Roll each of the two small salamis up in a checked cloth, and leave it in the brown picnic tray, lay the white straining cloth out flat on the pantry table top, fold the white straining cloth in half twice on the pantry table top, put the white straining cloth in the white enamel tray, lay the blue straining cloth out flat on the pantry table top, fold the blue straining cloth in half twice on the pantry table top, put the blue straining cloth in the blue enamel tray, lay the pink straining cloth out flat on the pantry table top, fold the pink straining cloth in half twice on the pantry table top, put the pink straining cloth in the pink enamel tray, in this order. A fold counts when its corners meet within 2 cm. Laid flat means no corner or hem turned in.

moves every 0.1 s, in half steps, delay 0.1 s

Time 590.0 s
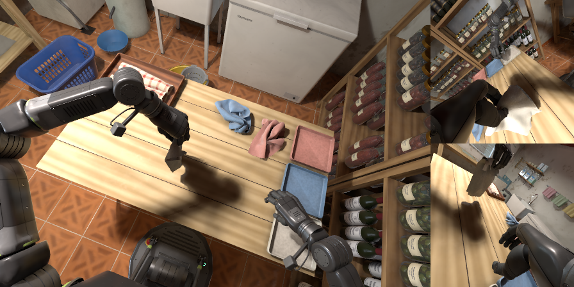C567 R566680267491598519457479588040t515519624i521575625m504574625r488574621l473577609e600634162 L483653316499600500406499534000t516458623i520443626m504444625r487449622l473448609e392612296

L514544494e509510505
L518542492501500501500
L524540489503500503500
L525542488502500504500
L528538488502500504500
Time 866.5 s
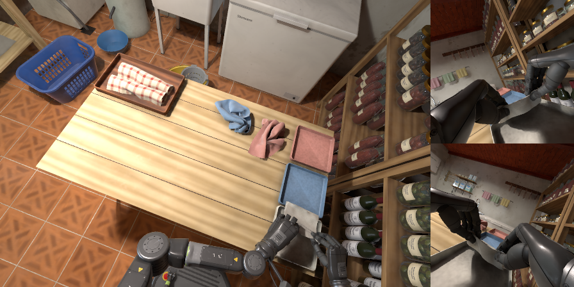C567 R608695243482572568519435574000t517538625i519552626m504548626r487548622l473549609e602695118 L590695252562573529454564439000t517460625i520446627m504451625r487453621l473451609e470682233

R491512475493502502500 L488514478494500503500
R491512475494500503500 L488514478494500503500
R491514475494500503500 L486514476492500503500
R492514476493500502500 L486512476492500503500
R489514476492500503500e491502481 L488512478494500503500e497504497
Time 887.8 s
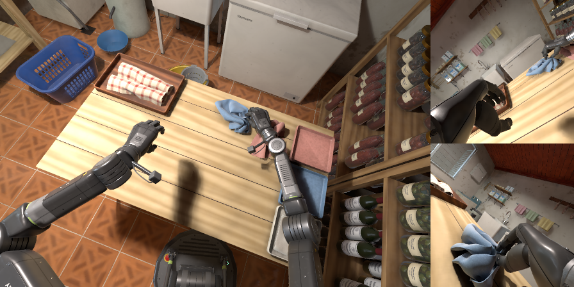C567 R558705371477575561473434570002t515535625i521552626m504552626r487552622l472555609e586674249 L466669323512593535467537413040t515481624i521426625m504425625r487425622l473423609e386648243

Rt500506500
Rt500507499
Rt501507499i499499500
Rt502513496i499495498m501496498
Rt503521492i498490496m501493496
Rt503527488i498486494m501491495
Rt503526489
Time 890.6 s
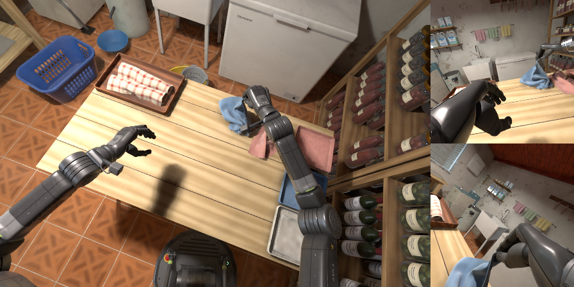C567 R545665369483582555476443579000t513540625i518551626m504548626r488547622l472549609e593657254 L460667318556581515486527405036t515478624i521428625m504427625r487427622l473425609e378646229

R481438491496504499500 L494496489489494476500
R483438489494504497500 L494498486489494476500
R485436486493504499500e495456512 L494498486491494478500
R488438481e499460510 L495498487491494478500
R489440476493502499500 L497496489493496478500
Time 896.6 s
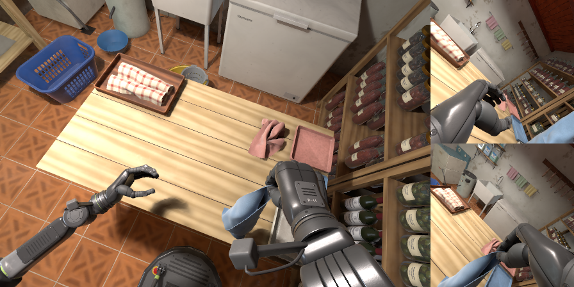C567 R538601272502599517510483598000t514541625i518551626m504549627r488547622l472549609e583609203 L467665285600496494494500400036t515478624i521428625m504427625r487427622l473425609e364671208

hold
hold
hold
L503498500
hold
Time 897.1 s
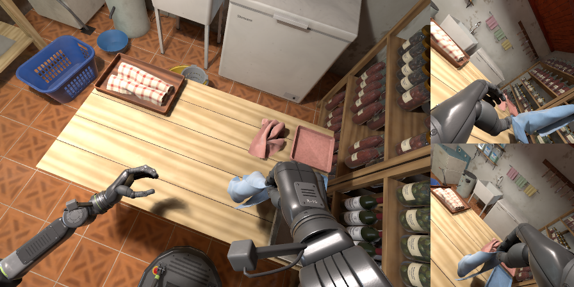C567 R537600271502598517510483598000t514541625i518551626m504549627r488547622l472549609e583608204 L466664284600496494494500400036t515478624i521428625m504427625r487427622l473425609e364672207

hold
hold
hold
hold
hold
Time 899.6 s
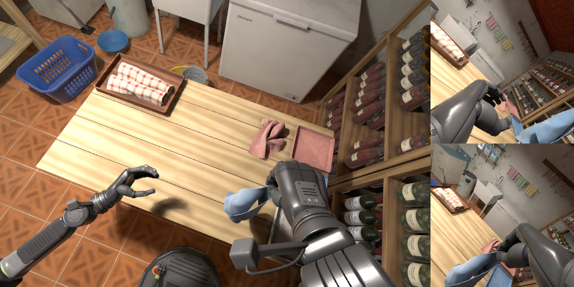C567 R538600271502598517510483598000t514541625i518551626m504549627r488547622l472549609e583608204 L467664284600496494494500400036t515478624i521428625m504427625r487427622l473425609e364672207

hold
hold
hold
hold
hold
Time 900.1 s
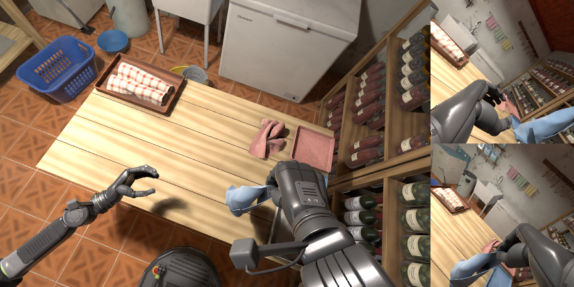C567 R538600271502598517510483598000t514541625i518551626m504549627r488547622l472549609e583608204 L467664284600496494494500400036t515478624i521428625m504427625r487427622l473425609e364672207

hold
hold
hold
hold
hold
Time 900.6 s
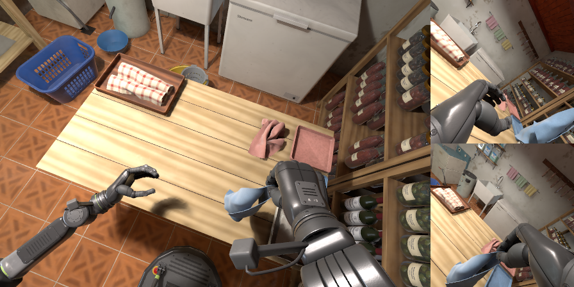C567 R538600271502598517510483598000t514541625i518551626m504549627r488547622l472549609e583608204 L467664284600496494494500400036t515478624i521428625m504427625r487427622l473425609e364672207

hold
hold
hold
hold
hold
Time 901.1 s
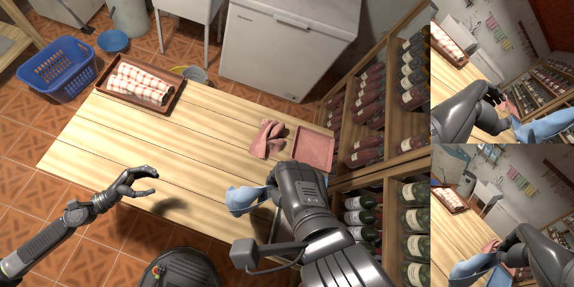C567 R538600271502598517510483598000t514541625i518551626m504549627r488547622l472549609e583608204 L467664284600496494494500400036t515478624i521428625m504427625r487427622l473425609e364672207

hold
hold
hold
hold
hold
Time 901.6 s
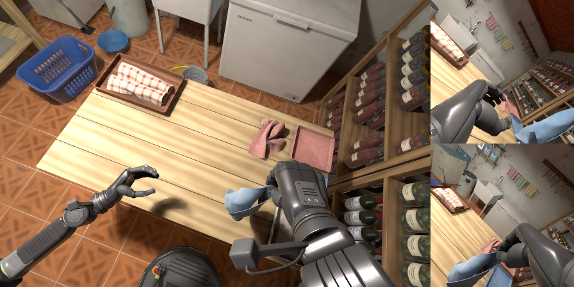C567 R538600271502598517510483598000t514541625i518551626m504549627r488547622l472549609e583608204 L467664284600496494494500400036t515478624i521428625m504427625r487427622l473425609e364672207

hold
hold
hold
hold
hold
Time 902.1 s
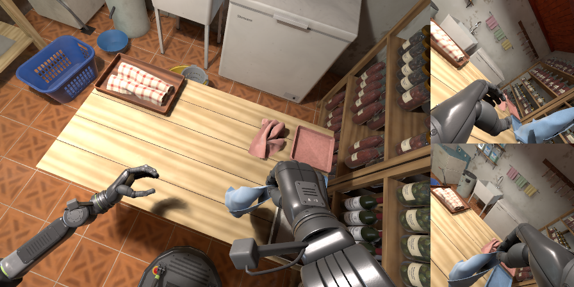C567 R538600271502598517510483598000t514541625i518551626m504549627r488547622l472549609e583608204 L467664284600496494494500400036t515478624i521428625m504427625r487427622l473425609e364672207

hold
hold
hold
hold
hold
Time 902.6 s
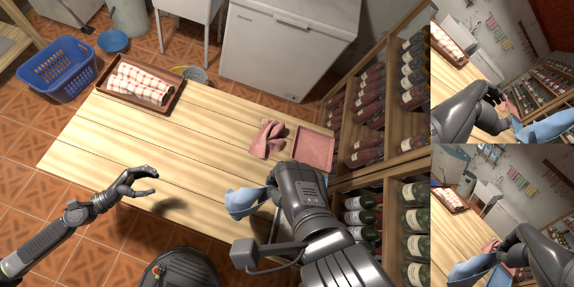C567 R538600271502598517510483598000t514541625i518551626m504549627r488547622l472549609e583608204 L467664284600496494494500400036t515478624i521428625m504427625r487427622l473425609e364672207

hold
hold
hold
hold
hold
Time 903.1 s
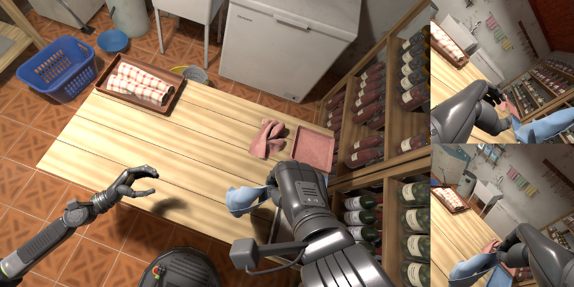C567 R538600271502598517510483598000t514541625i518551626m504549627r488547622l472549609e583608204 L467664284600496494494500400036t515478624i521428625m504427625r487427622l473425609e364672207

hold
hold
hold
hold
hold
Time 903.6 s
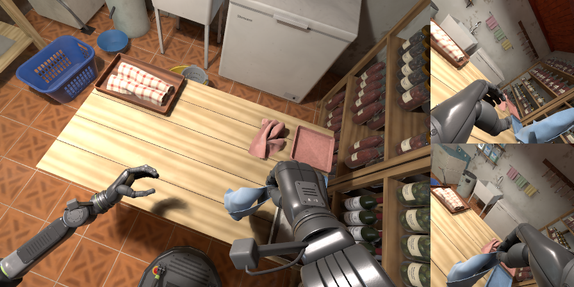C567 R538600271502598517510483598000t514541625i518551626m504549627r488547622l472549609e583608204 L467664284600496494494500400036t515478624i521428625m504427625r487427622l473425609e364672207

hold
hold
hold
hold
hold
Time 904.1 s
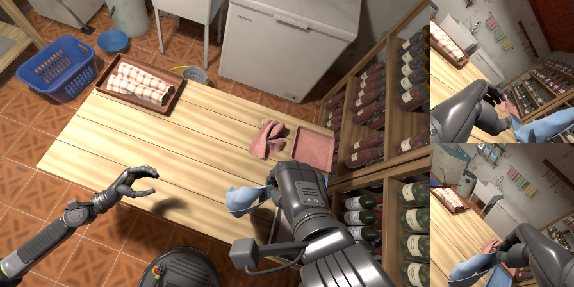C567 R538600271502598517510483598000t514541625i518551626m504549627r488547622l472549609e583608204 L467664284600496494494500400036t515478624i521428625m504427625r487427622l473425609e364672207

hold
hold
hold
hold
hold
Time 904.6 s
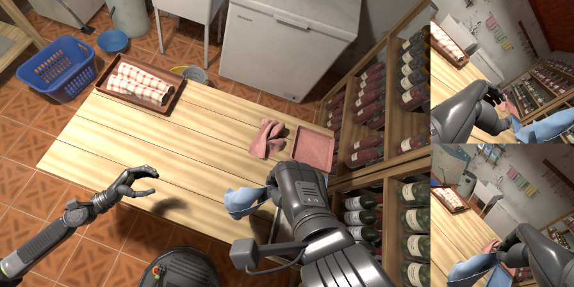C567 R538600271502598517510483598000t514541625i518551626m504549627r488547622l472549609e583608204 L467664284600496494494500400036t515478624i521428625m504427625r487427622l473425609e364672207

R503498497500496500500 L510498498497504500500
R503498497500494500500 L518498498493508502500
R503498497500490500500 L527496498489510503500
R503498497500488500500 L531498499487512505500e501472537
R503498497500486500500 L534498499485514505500e506476538
R503498497501486501500 L532498497485514505500
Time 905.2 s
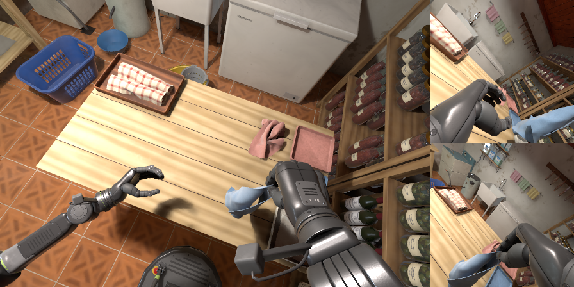C567 R538600271501599517503483598000t514541625i518551626m504549627r488547622l472549609e584609203 L471664284599497487487494401036t515478624i521428625m504427625r487427622l473425609e364667213

R501498499501486501500 L532498497486514503500
R501500499500486500500 L532498497486514503500
R503500497500486500500 L533498500485512505500
R503498497500486500500 L532496497486512506500
R501498496500486500500 L532498497487514505500
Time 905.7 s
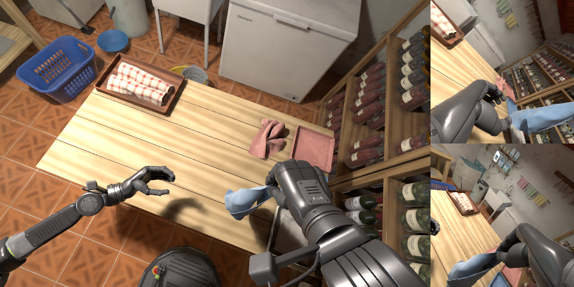C567 R538600271499598517491482598000t514541625i518551626m504549626r488547622l472549609e585611203 L479665284597497475475480405036t515478624i521428625m504427625r487427622l473425609e367662222

R501496496500486500500 L534498496486514503500
R501496496500484500500 L534498496486514503500
R503496497501484501500 L534496496487514505500
R503498497501486501500 L535498497485514505500
R504500496500486500500 L535498497485514505500
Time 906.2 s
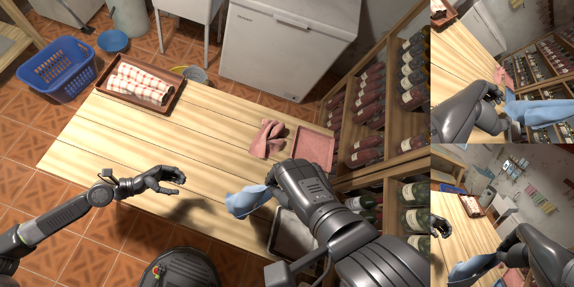C567 R537600271496598517478482596000t514541625i518551626m504549626r488547622l472549609e586613203 L488665283593497464465467412036t515478624i521428625m504427625r487427622l473425609e373661230

R504498496500486500500 L534498496486514503500
R501496496500486500500 L534498496487514505500
R501496496500486500500 L535498494486514503500
R500498497500486500500 L534496496486514503500e532496530
R503498497501486501500 L534498496486514503500e534496528
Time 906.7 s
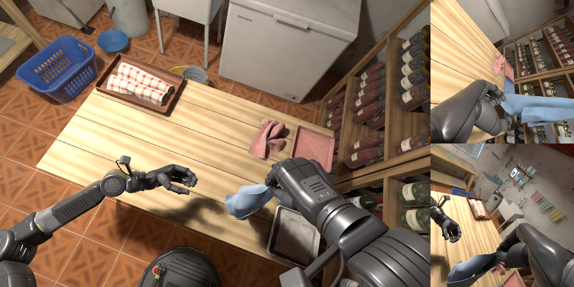C567 R538600271494598516466483593000t514541625i518551626m504548626r488547622l472549609e586614203 L496665283588494453455455423036t515478624i521428625m504427625r487427622l473425609e381662238

R503498497501486501500 L534496499487514505500e537500528
R503498497500486500500 L535500497486514506500
R501500496500486500500 L534500496485512505500
R501498496500486500500 L534498496486512503500
R501498496500486500500 L532498497486514503500
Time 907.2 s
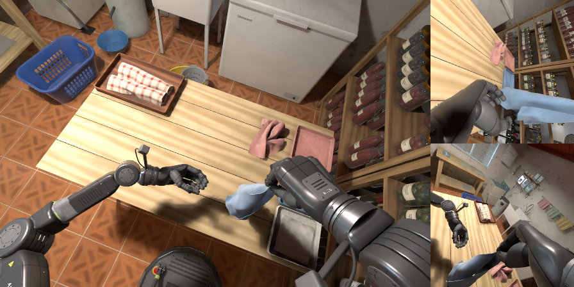C567 R538600271492598516455482588000t514541625i518551626m504548626r488547622l472549609e586615204 L504665282582491443449444435036t515478624i521428625m504427625r487427622l473425609e390662245

R500498497500488500500 L527498498489512503500
R500498497500492500500 L518498498493506502500
L508498497
hold
hold
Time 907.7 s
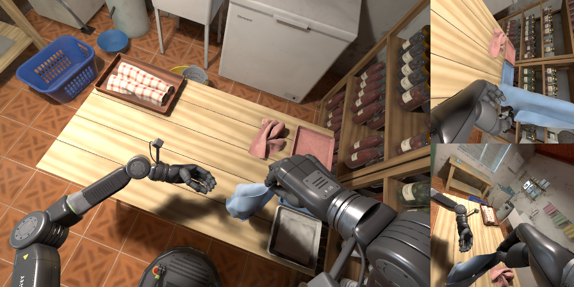C567 R538600271491598515448482584000t514541625i518552626m504548626r488547622l472549609e585616204 L510665282577487438445438444036t515478624i521428625m504427625r487427622l473425609e397663248

hold
hold
hold
L501498499500502500500
R498498496
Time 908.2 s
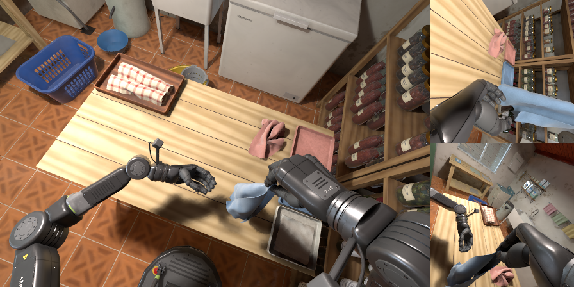C567 R538600271491598515448482584000t514541625i518552626m504548626r488547622l472549609e585616204 L510665282577487438445438444036t515478624i521428625m504427625r487427622l473425609e397663248

hold
hold
hold
hold
hold
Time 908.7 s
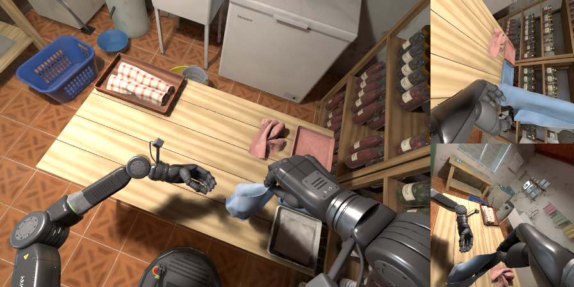C567 R537600271491598515448482584000t514541625i518552626m504548626r488547622l472549609e585616204 L510665282577487437444438445036t515478624i521428625m504427625r487427622l473425609e397663249

hold
hold
hold
hold
hold
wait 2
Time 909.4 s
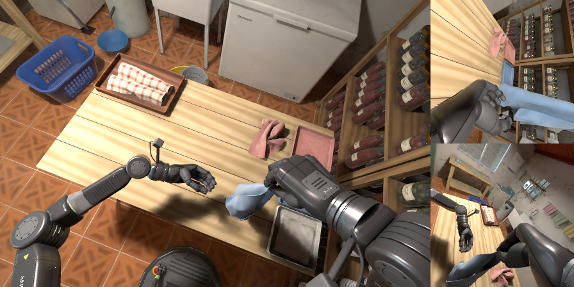C567 R537600271491598515448482584000t514541625i518552626m504548626r488547622l472549609e585616204 L510665282577487437444438445036t515478624i521428625m504427625r487427622l473425609e397663249

hold
hold
hold
hold
hold
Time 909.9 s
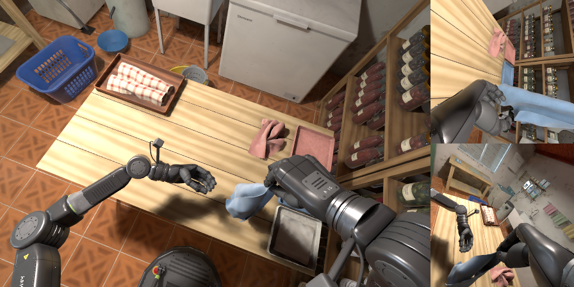C567 R537600271491598515448482584000t514541625i518552626m504548626r488547622l472549609e585616204 L510665282577487437444438445036t515478624i521428625m504427625r487427622l473425609e397663249

hold
hold
hold
hold
hold
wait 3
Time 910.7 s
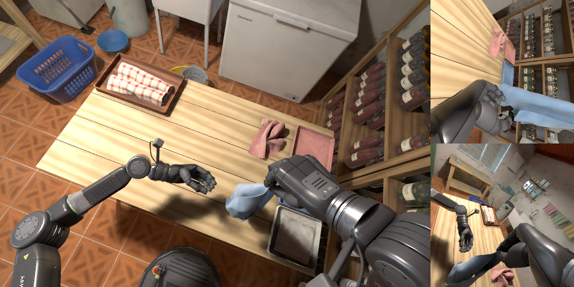C567 R537600271491598515448482584000t514541625i518552626m504548626r488547622l472549609e585616204 L510665282577487437444438445036t515478624i521428625m504427625r487427622l473425609e397663249

hold
hold
hold
hold
L507496493t500498500i500503500m500503500r500503500l500503500
L515494487t500497500i500502500m500501500
